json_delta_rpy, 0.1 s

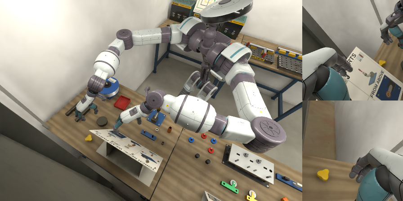R 926 -112 155, 0 3 -100, 100 -1 0, 62, tips 21 17 153, 33 100 155, 9 99 155. L 761 155 286, 13 -2 -99, -98 17 -13, 111, tips 21 8 153, 30 -124 155, 5 -124 155. Base. Camera 885 495 1000, -37 -47 -80, -84 54 6

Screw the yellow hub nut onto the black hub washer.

{"right": {"position": {"x": 15.1, "y": 17.5, "z": -2.3}, "rotation": {"roll": -0.5, "pitch": 0.0, "yaw": 2.2}}, "left": {"grip": 0.94}}
